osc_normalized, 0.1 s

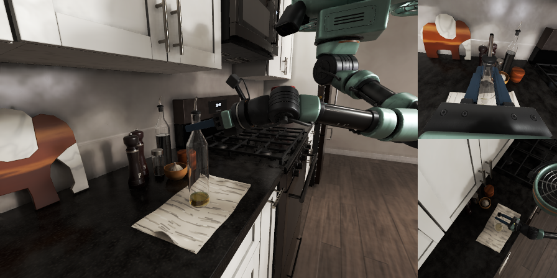R 369 363 1149, 97 -3 -26, -3 -100 0, 24. Camera 46 788 1246, 53 -81 -24, -84 -54 -3

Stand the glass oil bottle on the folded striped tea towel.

[0.000, 0.000, 0.000, 0.000, 0.000, 0.000, 0.99]
